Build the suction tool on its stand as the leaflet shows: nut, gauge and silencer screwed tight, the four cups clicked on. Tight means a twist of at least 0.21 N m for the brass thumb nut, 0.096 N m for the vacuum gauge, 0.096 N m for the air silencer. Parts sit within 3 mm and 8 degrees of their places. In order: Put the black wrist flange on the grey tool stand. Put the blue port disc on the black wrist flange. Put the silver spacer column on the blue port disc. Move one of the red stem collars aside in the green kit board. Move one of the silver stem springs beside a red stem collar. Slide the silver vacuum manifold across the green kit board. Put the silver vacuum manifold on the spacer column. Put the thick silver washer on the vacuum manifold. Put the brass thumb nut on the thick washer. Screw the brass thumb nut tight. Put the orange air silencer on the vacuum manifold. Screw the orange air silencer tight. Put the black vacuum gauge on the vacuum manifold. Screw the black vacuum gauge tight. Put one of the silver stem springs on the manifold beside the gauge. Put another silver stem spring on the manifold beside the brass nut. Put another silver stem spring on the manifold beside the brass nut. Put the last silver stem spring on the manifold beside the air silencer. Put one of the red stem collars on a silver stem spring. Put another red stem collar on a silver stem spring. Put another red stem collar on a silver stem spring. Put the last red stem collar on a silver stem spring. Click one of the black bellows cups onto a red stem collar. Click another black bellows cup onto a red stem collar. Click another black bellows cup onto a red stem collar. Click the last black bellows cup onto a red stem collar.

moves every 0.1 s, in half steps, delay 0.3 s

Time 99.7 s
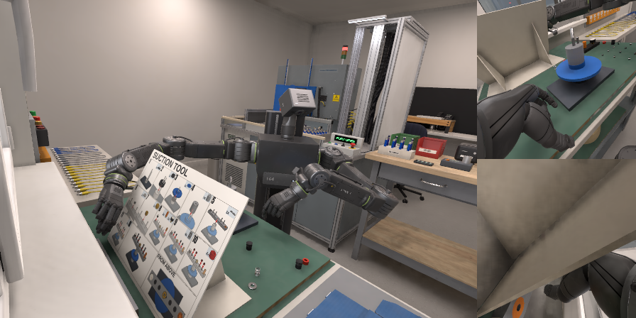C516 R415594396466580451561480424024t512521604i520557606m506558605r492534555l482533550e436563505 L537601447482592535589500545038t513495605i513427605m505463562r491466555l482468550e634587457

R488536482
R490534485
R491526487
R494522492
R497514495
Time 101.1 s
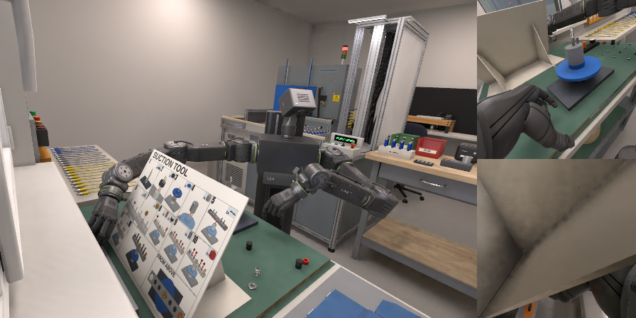C516 R413602392466579450562479424024t512521604i520557606m506557605r492534555l482533550e439567499 L537601448482592535589500545038t513495605i513427605m505463562r491466555l482468550e634587457

Rt500504500
Rt500504500i500498500m500495500
Rt500503499m500499499l499500500
Rt500504499i500498500m500499500r500500498l499500498
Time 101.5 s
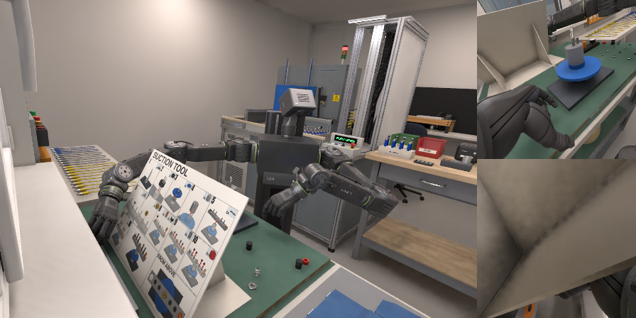C516 R413602392465579450562479424011t513527604i520550605m506552605r492534555l483533550e439567499 L537601448482592535589500545038t513495605i513427605m505463562r491466555l482468550e634587456

Rt500504499m500499500l500500498
Rr500500497l500500498
Rt500504499i500499500l500501498
hold
Rt500501500i500502500r500500502l499500502
Rr500500502l499499503
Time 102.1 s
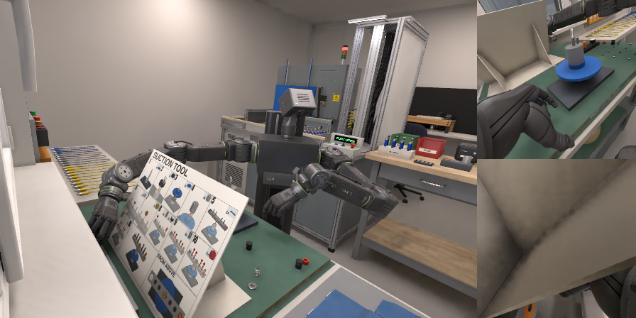C516 R413602392465580450562480424005t512529604i520547605m506548605r492534552l483533547e439567499 L537601448482592535589500545038t513495605i513427605m505463562r491466555l482468550e634587456

Rt500502500l499499504
Rr500500502l499500503
Rl499500503
Rl499501503
R495500503l498501503
R489500509t501501500
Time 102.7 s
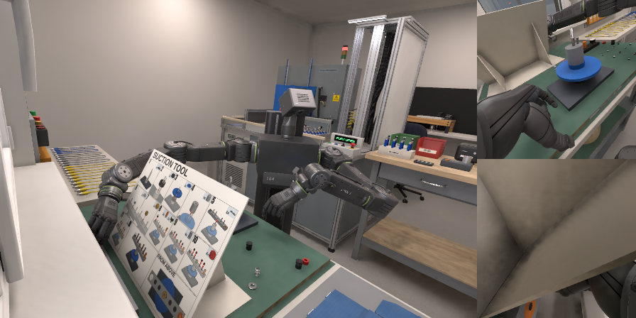C516 R412602392466580450562479424005t512530605i520548605m506548605r492533555l483532550e439567499 L537601448482592535589500545038t513495605i513427605m505463562r491466555l482468550e634587456

R483498518
R479498523i500499500l499501501
R474498528t500499500m499498500
R473498530i499496499l499501500
R473498532i499495499
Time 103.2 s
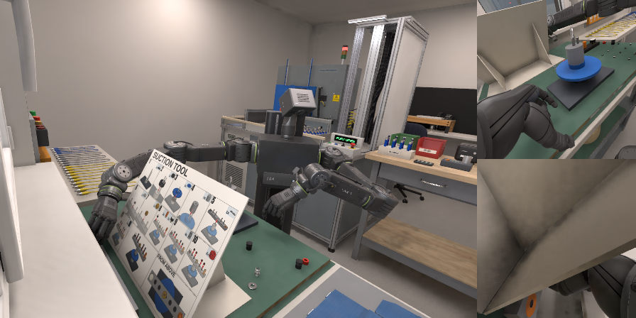C516 R412602393466580450562479424006t513531604i520550605m506550606r492534556l481533552e438568500 L537601447482592535589500545038t513495605i513427605m505463562r491466555l482468550e634587457

R472498534i499494499m500496498l499500499
R468498539i499493499m500496498
R461498545i498493498m500496498
R458498553i498493498m500496498
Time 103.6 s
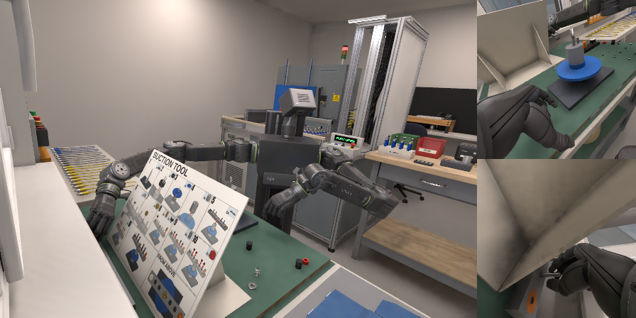C516 R409602396466580450562480424008t513530604i521552606m505551607r492534556l481534552e437568503 L537601447482592535589500545038t513495605i513427605m505463562r491466555l482468550e634587457

R457498557l500500499
R459498559i498493498m500496498
R459496557l501499499
R459496557m501497498
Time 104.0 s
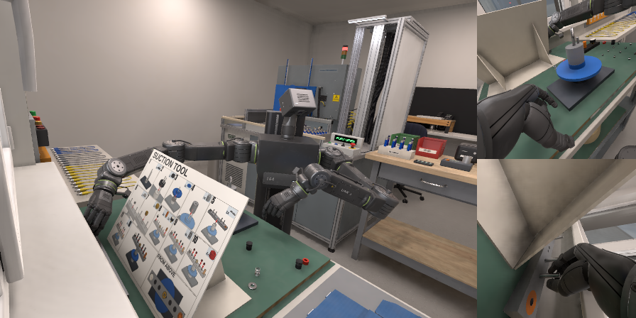C516 R403602403466580451562479424006t513530604i520550606m505549606r492534555l481534551e435568508 L537601447482592535589500545038t513495605i513427605m505463562r491466555l482468550e634587456

R460496555i499494498
R466498549l501500500
hold
R489498518m500499499
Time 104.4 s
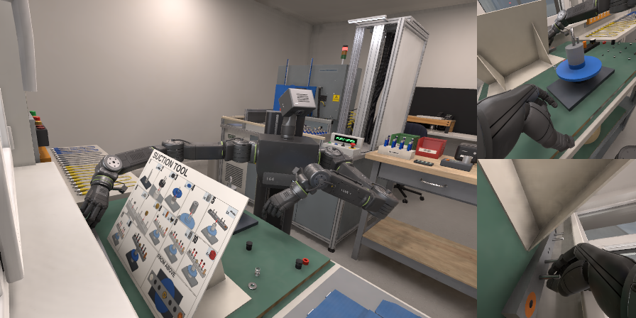C516 R397602411466580451562479424005t513530604i519548606m505547605r492534555l481533550e433569513 L537601447482592535589500545038t513495605i513427605m505463562r491466555l482468550e634587456

Ri500496498
Rm500499500
Ri500497498
R500496506m499500500
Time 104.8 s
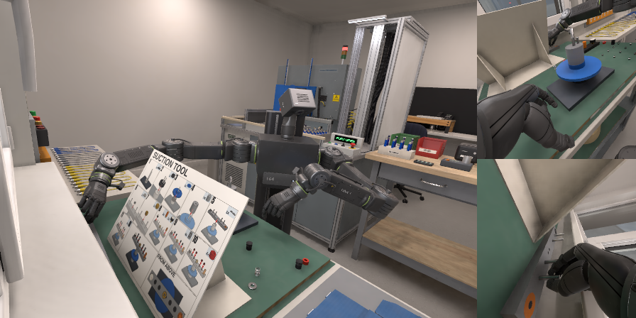C516 R392602417466580451562479424004t513530604i519547605m506547604r492534555l482533550e432569517 L537601447482592535589500545038t513495605i513427605m505463562r491466555l482468550e634587457

R494498513i499498499
R488498520m499500500
R482498526
R481498532i499497499
R477496539
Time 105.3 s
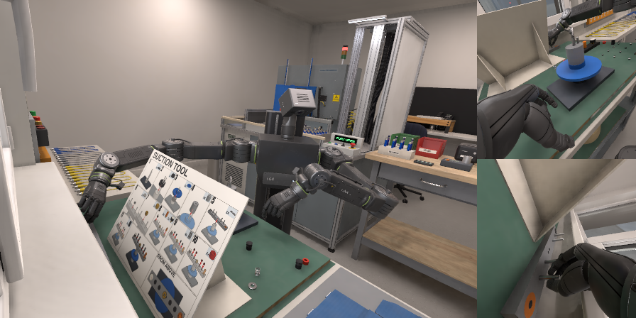C516 R391602418466580451562479424005t513530604i520547605m505548605r492534555l482533550e432569517 L537601447482592535589500545038t513495605i513427605m505463562r491466555l482468550e634587457

R475496547
R471496554m500497499
R467496561
R465498565m500496499
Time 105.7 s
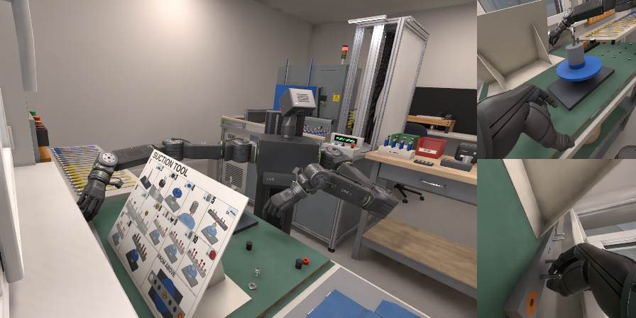C516 R389602421466580451562479424007t513530604i520549605m505550606r492534555l482533550e432569519 L537601447482592535589500545038t513495605i513427605m505463562r491466555l482468550e634587457

R465498567m500496498
R467498568m500496498
R469496568i499496499m500495498
R471496569
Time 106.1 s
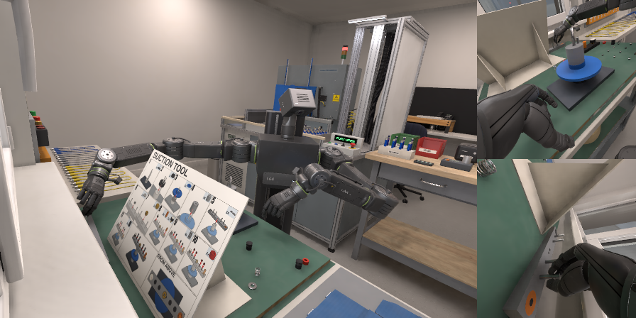C516 R383602430466580451562479424006t513530604i520548605m505550606r492534555l482533550e431569524 L537601447482592535589500545038t513495605i513427605m505463562r491466555l482468550e634587457

R472496571m500495498
R474496572
R476496570
R482496566i499498500
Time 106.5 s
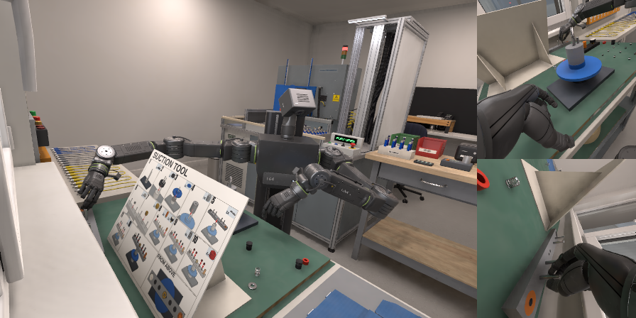C516 R378602440466580451562479424005t513530604i520548605m505549606r492534555l482533550e430568529 L537601447482592535589500545038t513495605i513427605m505463562r491466555l482468550e634587457

R486498558m500496497
R490498551
R494498544
R497498532e500506515 Le498498499
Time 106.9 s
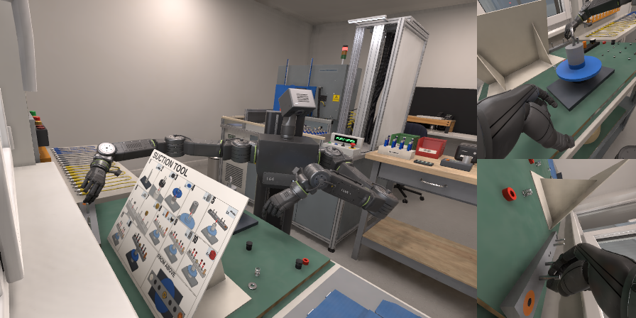C516 R375602449466580451562479424005t513530604i520547605m505548606r492534555l482533550e430568535 L537601447482592535589500545038t513495605i513427605m505463562r491466555l482468550e634587457

Ri500498499m500497498
Ri500499499
Rm500498499
hold
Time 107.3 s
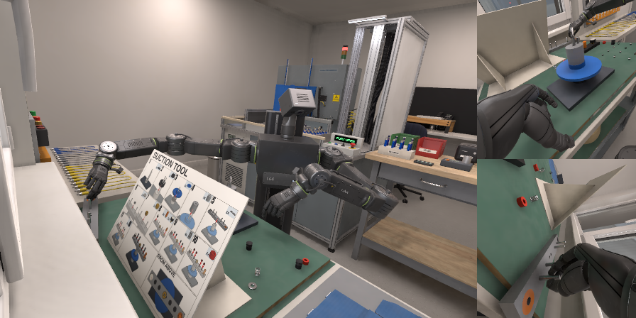C516 R373602457466580451561479424005t513530604i519547606m505547605r492534555l482533550e431567540 L537601447482592535589500545038t513495605i513427605m505463562r491466555l482468550e634587457

hold
R503496503t500494500i500506500m501505500
R504496501t500491500i500511500m501510500
Ri500512500m501511500
Ri500506500m500508500
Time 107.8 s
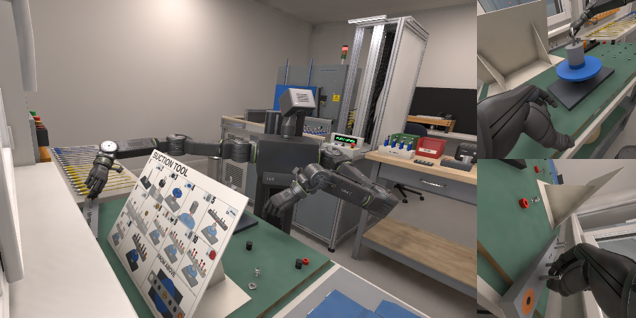C516 R372602458466580451561479424005t513530604i520548605m505547604r492534555l482533550e431568540 L537601447482592535589500545038t513495605i513427605m505463562r491466555l482468550e634587457

Rm499502501
Ri500499500
hold
hold
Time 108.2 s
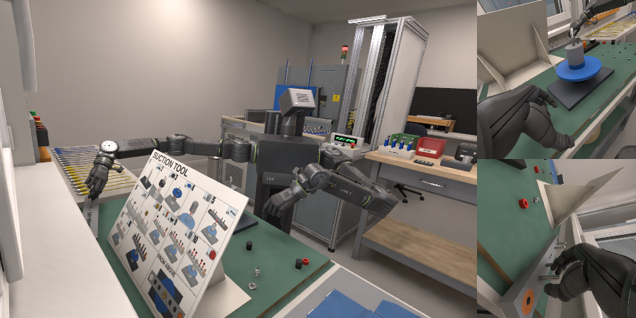C516 R373602458466580451561479424024t513522604i520559605m506558604r492534555l482533550e431568540 L537601448482592535589500545038t513495605i513427605m505463562r491466555l482468550e634587457

R510484509
R516468517
R518454524
R518446526
R513438520
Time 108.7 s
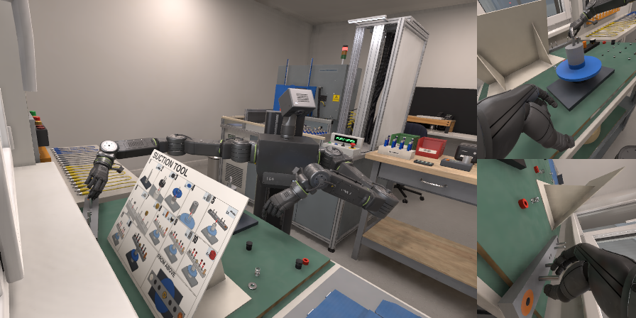C516 R373602458466580451561480424024t513521604i519558605m505558605r492534555l482533550e431568541 L537601447482592535589500545038t513495605i513427605m505463562r491466555l482468550e634587457

R508432515
R504446507
R503468505
hold
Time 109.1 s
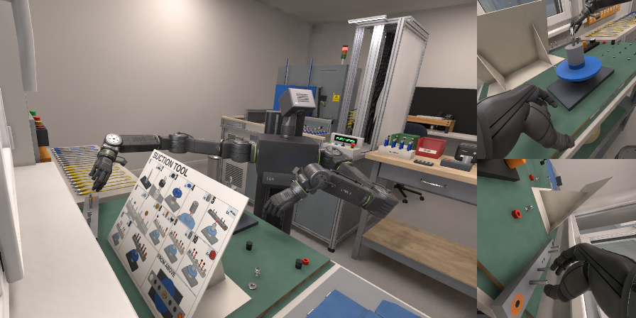C516 R375594462466580451561480424024t513521604i519558605m505558605r492534555l482533550e431567546 L537601448482592535589500545038t513495605i513427605m505463562r491466555l482468550e634587457

R501496502500500500500
hold
hold
Rt500499500i500501501
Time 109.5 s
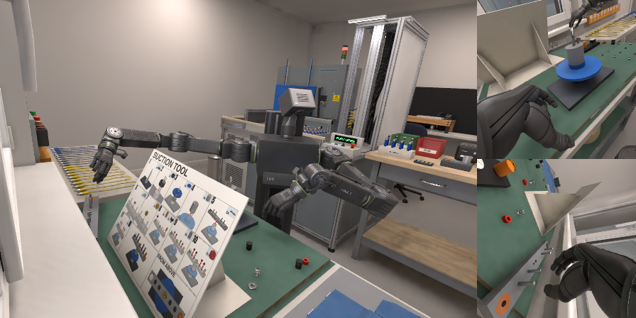C516 R376587463466580451561480424024t513521604i519558605m505558605r492534555l482533550e431566546 L537601447482592535589500545038t513495605i513427605m505463562r491466555l482468550e634587457

Rt500493501i500509502m500505501r499499504l500500501
Rt499481502i500520502m499516502r499501521l501498511
Rt500473500i498524500m499525501r497523542l499507531
Rt500476497i498521497m498526499r498549542l495534539
Ri498513497r499550525l493555524
Rt500493498r500532507l493546506
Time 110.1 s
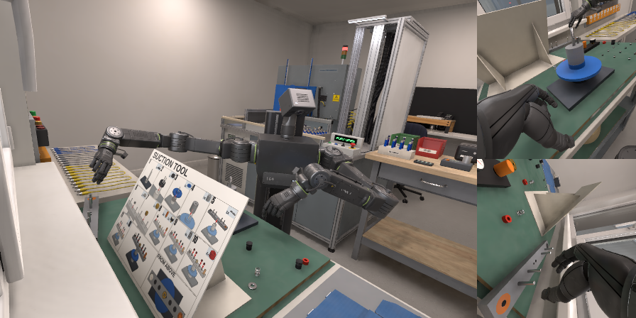C516 R376587463466580451561480424039t513514606i520567607m505563607r492532562l483532553e431566546 L537601447482592535589500545038t513495605i513427605m505463562r491466555l482468550e634587457

Rr500515498l499523495
Rr500509498l500509496
hold
Rr500503500
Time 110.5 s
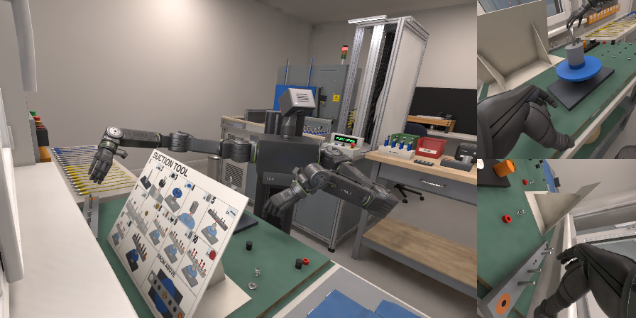C516 R376587463466580451561480424081t512490603i517589604m503589606r490583604l475582589e431566546 L537601447482592535589500545038t513495605i513427605m505463562r491466555l482468550e634587457

R503498497502508499500t500510502i500495501m500495500r500493500l500497502
R505500489509522498500i500489501m500489500r500487500l501492504
R507502481513536497500t500508501m500489500l501492504
R509504475515542498500t500504500i500494499m500496500r500495500l500498501
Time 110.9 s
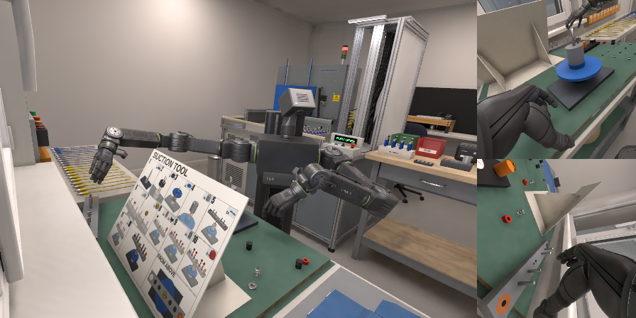C516 R376587463466580451561480424081t512490603i517588605m503589606r490590602l476588586e431566546 L537601447482592535589500545038t513495605i513427605m505463562r491466555l482468550e634587457

R509504474515546498500t500503500i500500499m500497500r500498500l500498501
R510506470516546496500t500499500m500499500l500498501
R514508464516548496500t500504500i500499500m500498499
R518510457515548498500t500501500i500499500m500499500l500499500
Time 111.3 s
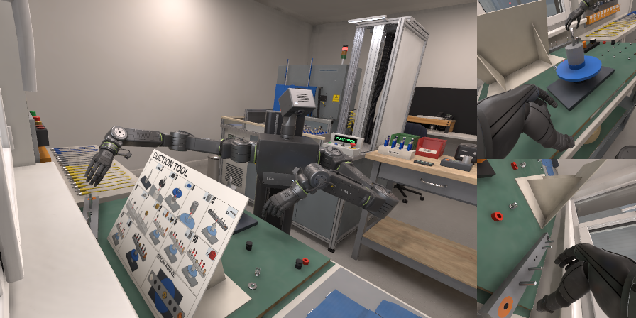C516 R376588460460584465545485412065t513500605i517577606m503579606r490578602l477581589e432565548 L537601447482592535589500545038t513495605i513427605m505463562r491466555l482468550e634587457

R522512450515548498500t500502500i500498500l500499500
R526514445513548497500t500503500i500498500m500498500
R529516441513548497500t500500499i500501500m500499500
R531518442512550495500
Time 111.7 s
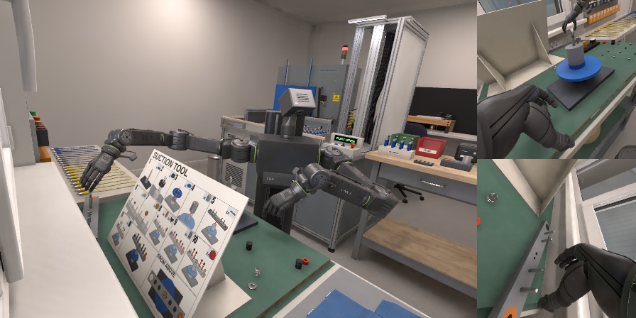C516 R377590455455588482523492403062t513502605i517576605m503577605r490577602l477578590e431563546 L537601447482592535589500545038t513495605i513427605m505463562r491466555l482468550e634587457

R528516450508550492500t500498500m500501500
R524514459504548487500
R516508471500546484500
R509506482495546480500
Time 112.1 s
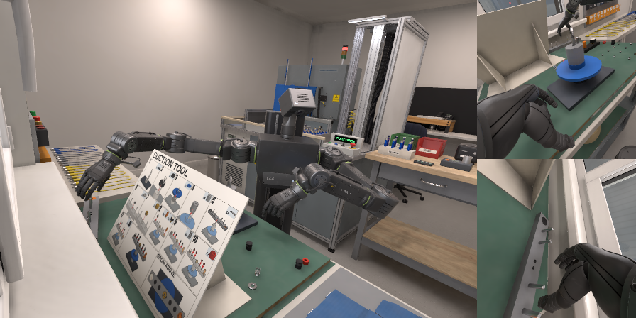C516 R382594445455589504493501400061t513503604i517577605m503576605r490577602l477575592e430565536 L537601447482592535589500545038t513495605i513427605m505463562r491466555l482468550e634587457

R505502491491544479500
R501500496488544476500
R500498500486542477500
R498498501484542477500
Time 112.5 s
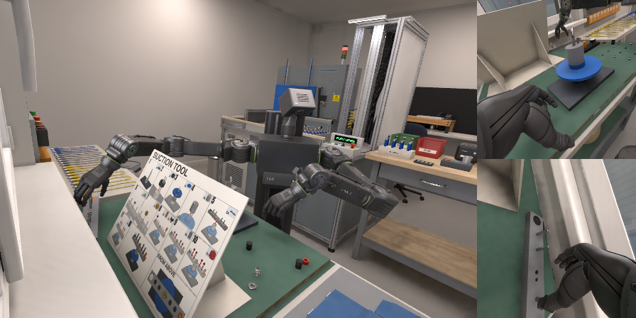C516 R384596441467593515466503406063t513502605i517577605m503577605r490577602l477575592e431568526 L537601447482592535589500545038t513495605i513427605m505463562r491466555l482468550e634587457

R499498504483540479500
R496498505481540478500
R498498506481540480500
R498498506479542480500
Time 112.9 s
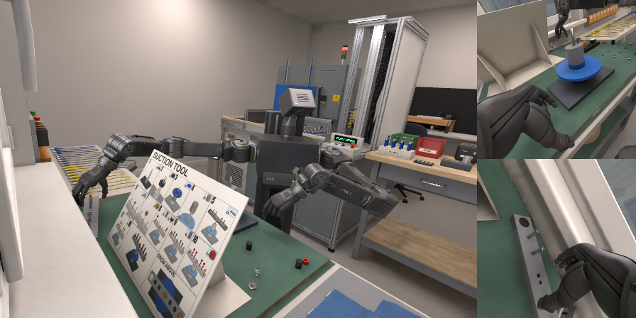C516 R384596440484598513445501416063t513502605i517577605m503577605r490577602l477575592e431568523 L537601447482592535589500545038t513495605i513427605m505463562r491466555l482468550e634587457

R498498506478542482500
R498498506476542483500
R499500504478538483500
R499506504479534486500
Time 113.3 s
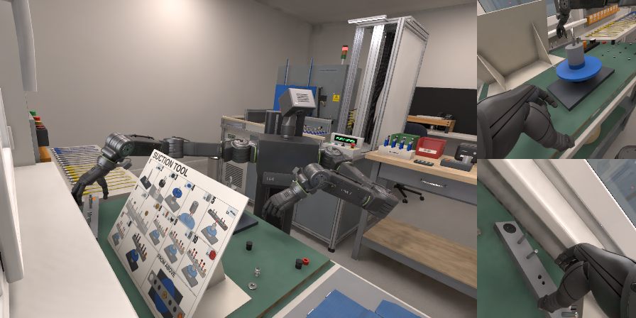C516 R384596441497600504427501431063t513502605i517577605m503577605r490577602l477575592e431568523 L537601447482592535589500545038t513495605i513427605m505463562r491466555l482468550e634587457

R498512501484526489500
R496518499491518493500
R497518497
R499514498
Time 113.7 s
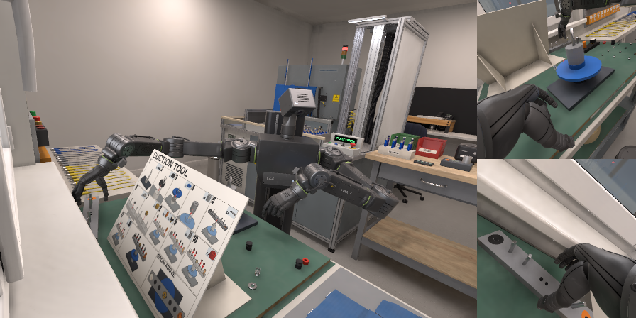C516 R384597441505600492415500447063t513502605i517577605m503577605r490577602l477575592e431568525 L537601447482592535589500545038t513495605i513427605m505463562r491466555l482468550e634587457

hold
hold
hold
R501514496
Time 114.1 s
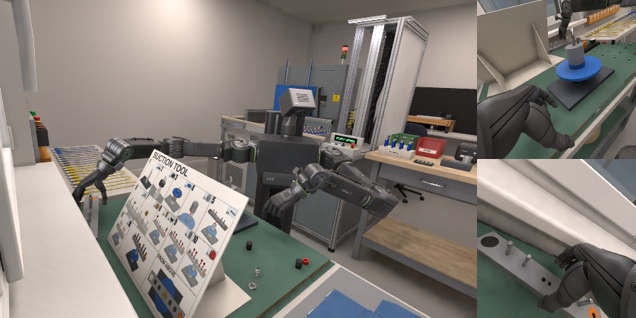C516 R383600440508599488411501454063t513502605i517577605m503577605r490577602l477575592e431569525 L537601447482592535589500545038t513495605i513427605m505463562r491466555l482468550e634587457

R502532492
R501544490
R501544490
R500534494498500501500
R501524498
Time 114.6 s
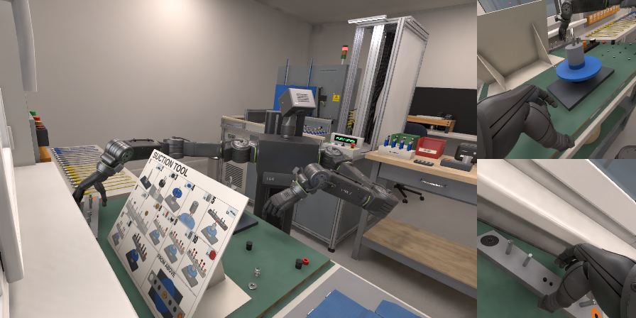C516 R383602439508599488411501453063t513502605i517577605m503577605r490577602l477575592e431569525 L537601447482592535589500545038t513495605i513427605m505463562r491466555l482468550e634587457

R502516501
R503510503
R503508503
hold
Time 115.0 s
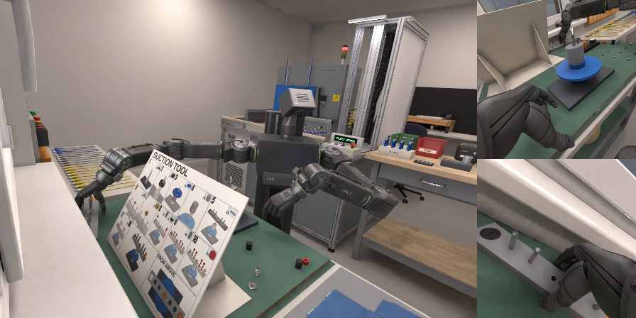C516 R383609438507599487411501453063t513502605i517577605m503577605r490577602l477575592e431570524 L537601447482592535589500545038t513495605i513427605m505463562r491466555l482468550e634587457

hold
hold
R502496501
hold
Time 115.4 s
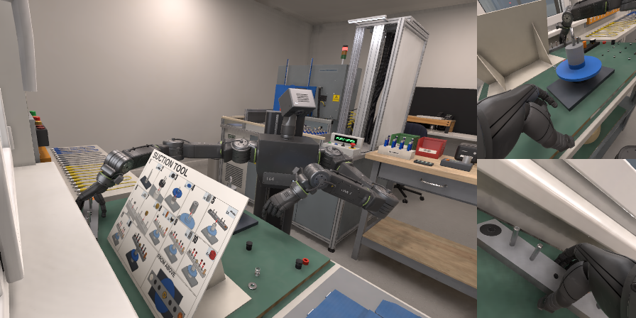C516 R383611438507599487412500453063t513502605i517577605m503577605r490577602l477575592e431570524 L537601447482592535589500545038t513495605i513427605m505463562r491466555l482468550e634587457

Rt500504500i500495500m500495500r500495500l500496500
Rl500496500
Rt500504500m500495500r500495500l499497500
Rt500504500i500495500m500495500r500495500l499500499
Rt500504500i500495500m500495500r500495500l499505499
Rt500504500m500495500r500495500l499507498
Rt500504500i500495500m500495500r500495500
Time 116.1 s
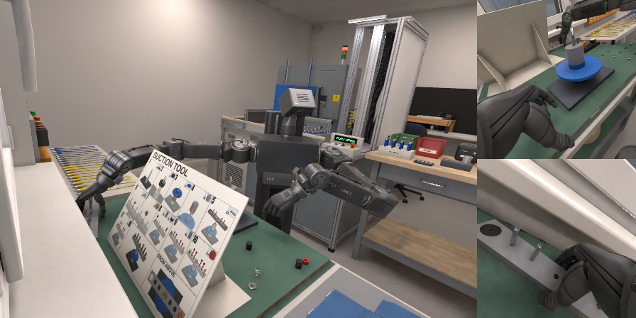C516 R383611438507599487412500453055t513505605i517572605m503572605r490572602l478569593e431570524 L537601447482592535589500545038t513495605i513427605m505463562r491466555l482468550e634587457

Rt500504500i500495500m500500499r500498500
Rt500504500i501500500m500501500r500501500
Rt500501500i500499500m500499500r499500500
Rt501516498i500491499m500494500r500498500l500502500
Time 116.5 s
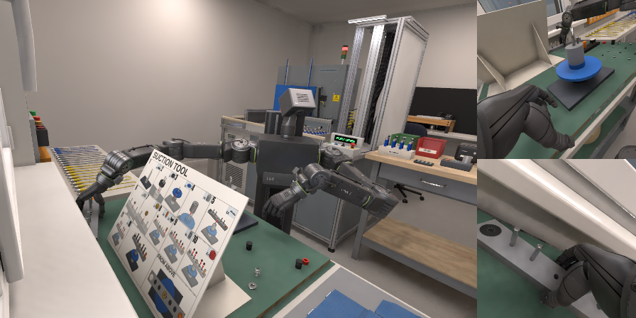C516 R383611438507599487412500453046t513509605i517568605m503567605r490567602l477573592e431570524 L537601447482592535589500545038t513495605i513427605m505463562r491466555l482468550e634587457

Rt502530492i499482497m500490498r500495500l500501500
Rt504540485i500476494m500487496r501493499l500499500
hold
Rt504540484i500475493m500486496r500493499
Rr500493499l500499500
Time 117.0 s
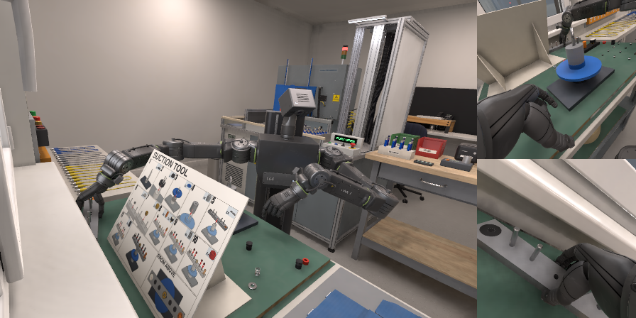C516 R383611438507599487412500453040t513514605i518566605m503566605r490567602l477573592e431570524 L537601447482592535589500545038t513495605i513427605m505463562r491466555l482468550e634587457

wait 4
R501494502
R501486502
R501476502
R501464504500500500500
R500456506 L503498503
R502450509
R502458507
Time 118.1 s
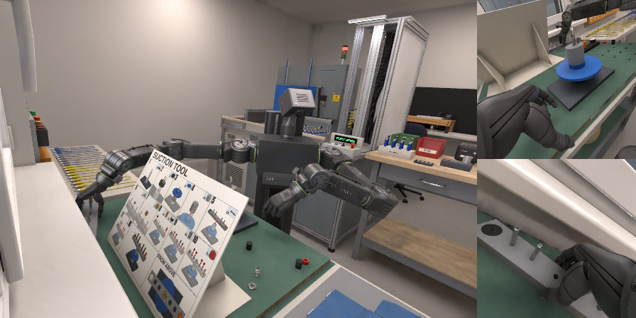C516 R383610438507599487412500453040t514514605i518566605m503566605r489566602l477572592e431570524 L536601447483592535589500545038t513495605i513427605m505463562r491466555l482468550e634587457

R501470504
hold
hold
hold
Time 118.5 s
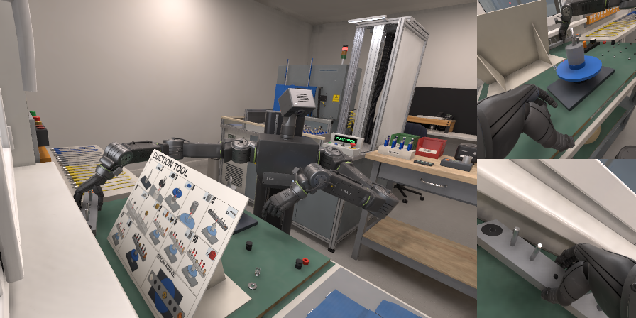C516 R382604439507599487412501453040t514514605i518566605m503566605r489566602l477572592e431569524 L537601447482592535589500545038t513495605i513427605m505463562r491466555l482468550e634587457

hold
R527458487498492501500 L540492497500490500500e539478509
R548426470495484503500 L579486491500478500500e580470524
R569394455495478505500 L614482486500470500500e609470540
R578382449493476504500 L629482484499466502500e612478554
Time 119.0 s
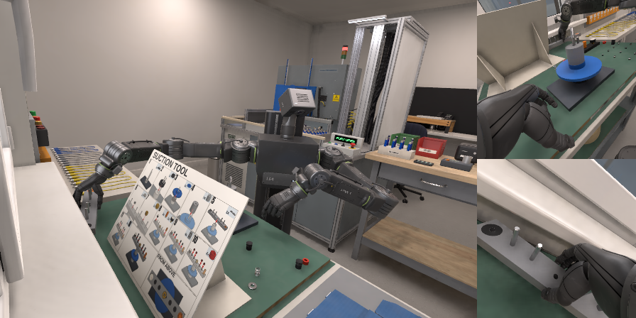C516 R382603439507599487412501453040t514514605i518566605m503566605r489566602l477572592e431569524 L537601447482592535589500545038t513495605i513427605m505463562r491466555l482468550e634587457

R579380447493474504500 L630482482500466500500
R577382447493474502500 L630482482500464500500
R576382450493472504500 L629482484500464500500
R577380453493474504500t502540484r501493499e518444451 L629482484500464500500
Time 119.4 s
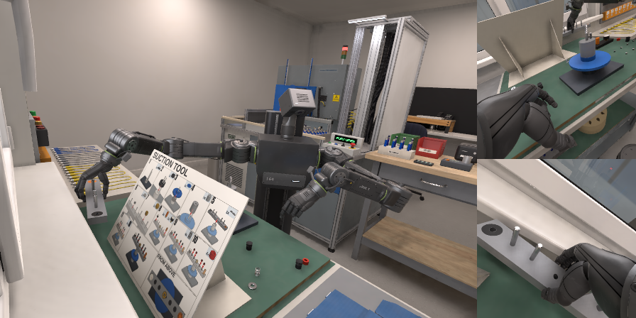C516 R392588431507599485418497443040t514514605i518566605m503566605r489566602l477572592e432569520 L554599444476592531580500560038t513495605i513427605m505463562r491466555l482468550e650582462

R579380455493474504500e518426464 L629482484500464500500
R576380457493474504500e522418465 L629484484501464498500
R575380454493474504500e530422459 L627486483501464498500
R573380452493474504500e538422452 L625486483500466500500
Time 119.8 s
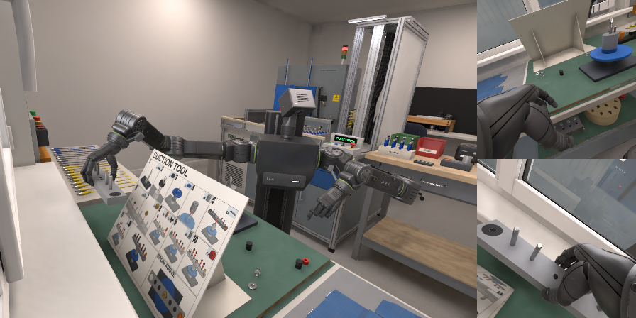C516 R405569422508598483427494431040t514513605i518566605m503566605r490566602l477572592e434565511 L574596441470592525566501575038t513495605i513427605m505463562r491466555l482468550e667580474

R578380451493474504500e545424450 L621486483500466500500
R585384455493472504500e548428453 L612486485500470500500
R599390465491468504500e544436462 L579488491501478498500
R612402479489466503500e533444484
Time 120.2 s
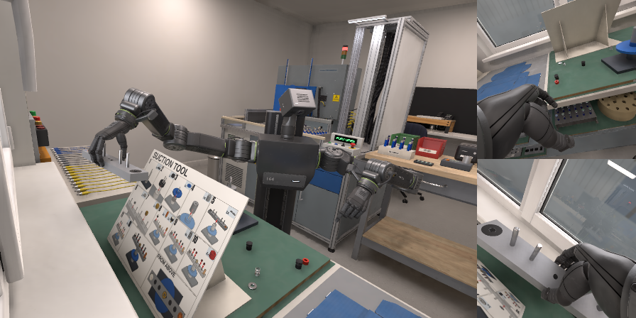C516 R416551413508598481439490422040t513513605i518566605m503566605r490566602l477572592e438552505 L594594437466592519550501587038t513495605i513427605m505463562r491466555l482468550e679576490

R623422499489462501500e517456505 L516496500
R628442517490460499500e503466526
R634458533490460497500e493472540
R636466540488460497500e492472545
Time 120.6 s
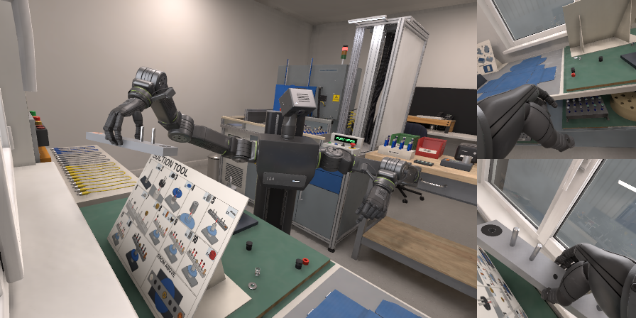C516 R430536407510597478452486414040t513513605i518566605m503566605r490566602l477572592e444541498 L606592436464592515540500592038t513495605i513427605m505463562r491466555l482468550e684572500

R638470542491458495500e495476540
R637472544491458495500e496484528
R637474544491458495500e500488516
R637474544491458495500
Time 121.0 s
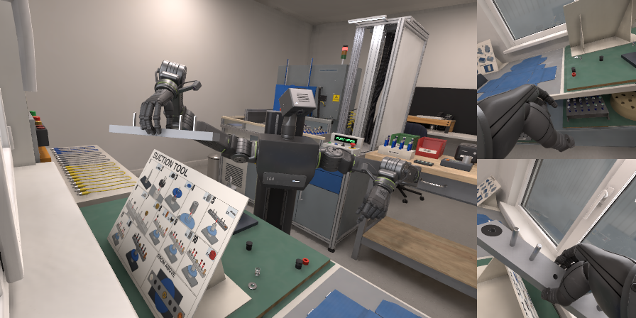C516 R454528411516595475474479406040t513513605i518566605m503566605r490566602l477572592e444535504 L606592436465592515539500592038t513495605i513427605m505463562r491466555l482468550e684572500

R637472544490458497500t502540484i498476493m502487497
R639472545490458497500
R639482547494458498500
R636498550498458501500e512490487
